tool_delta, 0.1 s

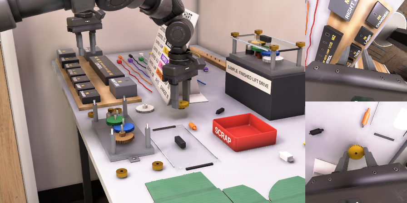R 69 420 1126, 0 100 -1, -66 0 -75, 41. L -240 318 1391, 0 100 0, -81 0 -59, 35. Base. Camera 1272, -1 35 94, 100 3 0

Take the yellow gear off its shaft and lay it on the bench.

R500500520500500500496 L501500500 B500500500
